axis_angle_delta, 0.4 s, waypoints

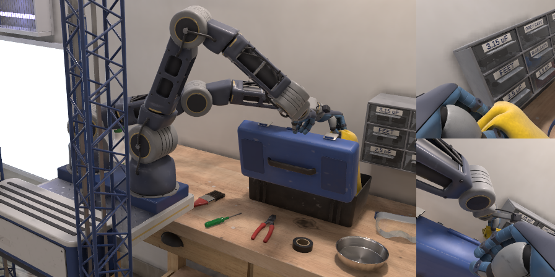R 486 -471 1234, 33 30 -89, 93 -25 27, 4, tips 12 31 105, 18 48 105, 3 47 105, -10 48 102. L 703 -550 1173, 11 -54 -83, -95 20 -25, 12, tips 15 -18 104, 18 -43 106, 2 -41 107, -11 -40 103. Camera -810 -1004 1671, 79 52 -33, 56 -83 3

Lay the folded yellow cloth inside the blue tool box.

right position: 0.0 0.0 0.0; thumb: 0.0 0.0 0.0; index: 0.0 0.0 0.0; middle: 0.0 -0.1 0.0; ring: 0.0 0.0 0.0
left position: 0.3 1.1 -1.8; rotation: -0.19 0.98 0.07 5.3; gripper: 0.0; thumb: 0.2 -4.0 -1.8; index: -0.4 2.5 -1.4; middle: 0.3 1.4 -0.8; ring: 0.1 0.2 -0.1
